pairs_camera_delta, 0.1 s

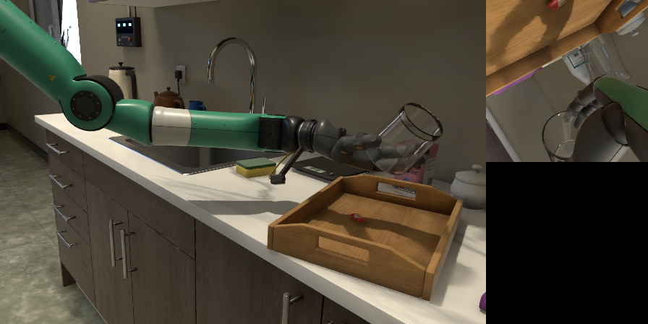R 246 -22 664, 30 -6 -95, 93 25 28, 67, tips 21 15 153, 30 101 155, 6 103 155. Camera 505, 2 -96 -27

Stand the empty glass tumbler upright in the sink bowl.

position x=+0 y=-1 z=+0 rotation rx=+0.0 ry=+0.0 rz=-0.1 grip=-15 thumb thumb_x=+1 thumb_y=+36 thumb_z=-7 index index_x=-1 index_y=-22 index_z=-3 middle middle_x=+0 middle_y=-13 middle_z=-2
